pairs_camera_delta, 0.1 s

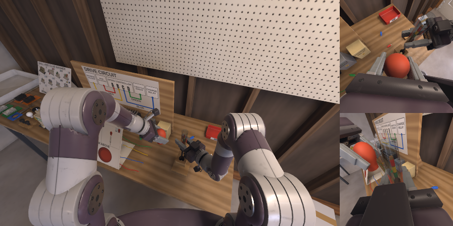R 54 134 733, -61 -44 66, 79 -43 44, 33. L -34 112 708, 61 39 69, 33 66 -67, 55. Base. Camera 882, 0 -72 -70

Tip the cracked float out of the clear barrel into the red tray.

R: position x=+8 y=-5 z=+3 rotation rx=-0.1 ry=+1.8 rz=-1.1 grip=-33 | L: position x=+0 y=+0 z=+0 rotation rx=+0.0 ry=+0.0 rz=+0.1 grip=-10 | base forward=+0 left=+0 turn_left=+0.0
